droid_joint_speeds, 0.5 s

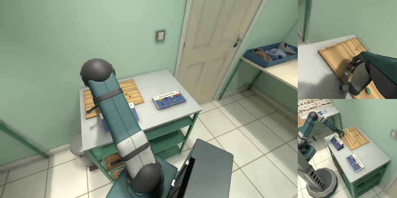R joints 27 41 109 -4 0, 570 -238 8, -5 2 -100, 89 -45 -5, 12, tips 18 28 106, 17 67 108, 6 43 74. Torso joints 655. Base. Head -60 46. Camera -20 103 748, 35 -60 -72, -87 -50 0

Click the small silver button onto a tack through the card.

[0.00, 0.01, -0.01, -0.01, 0.00, 0.91, -0.001, 0.008, 0.001, 0.000, -0.010, 0.000, 0.000, 0.000, 0.000, 0.000, 0.000, 0.000, 0.000, 0.00, 0.00]
